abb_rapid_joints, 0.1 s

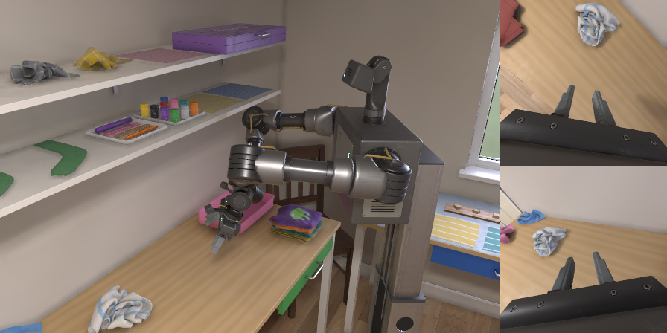R joints 85 33 -137 111 1 -68 -53, 588 -233 262, 82 -1 -58, 0 -100 0, 34. L joints 96 -2 -121 97 -62 -22 9, 548 22 299, 42 0 -91, 0 -100 0, 34. Torso joints 934. Base. Camera 467 1362 1152, -2 -92 -38, -100 2 2
T_ROB_R: MoveAbsJ [84.6,33.0,-137.3,110.9,1.0,-67.8,-52.8], vmax, fine, tool0;
T_ROB_R: g_MoveTo 34.4;
T_ROB_L: MoveAbsJ [96.4,-2.4,-120.8,96.9,-62.2,-22.1,8.8], vmax, fine, tool0;
T_ROB_L: g_MoveTo 34.3;
Set_torso [933.7];
Set_base [0.0,0.0,0.0];

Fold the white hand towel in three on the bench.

T_ROB_R: MoveAbsJ [84.8,33.0,-137.9,111.0,1.7,-67.7,-53.1], vmax, fine, tool0;
T_ROB_R: g_MoveTo 34.3;
T_ROB_L: MoveAbsJ [96.4,-2.6,-120.8,96.8,-62.3,-22.1,9.0], vmax, fine, tool0;
Set_base [0.0,0.0,2.2];
